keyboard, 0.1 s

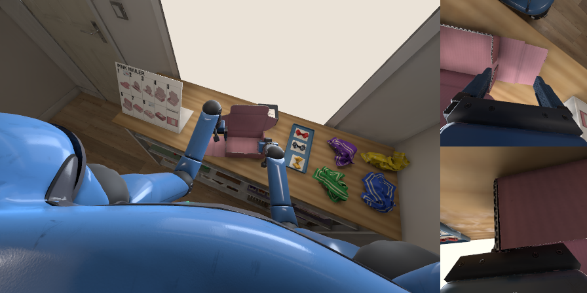R 244 797 447, 3 74 67, -100 0 4, 13. L -21 731 441, 5 100 -1, -100 5 4, 90. Camera 824, 0 88 47, 100 0 0

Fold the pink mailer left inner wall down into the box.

R> r1 x10 L> a6 w1 l1 x29
